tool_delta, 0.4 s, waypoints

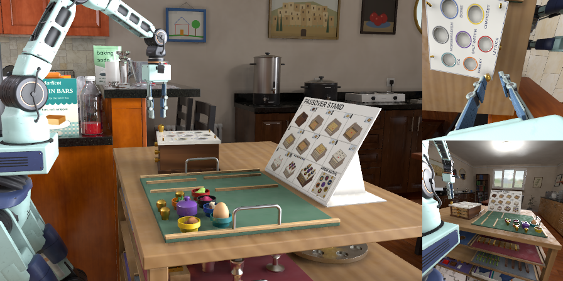R -206 180 1649, 1 100 1, -82 1 -57, 36. Base. Camera 376, 0 17 98, 100 -1 0

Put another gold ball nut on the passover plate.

R628568497499500455500
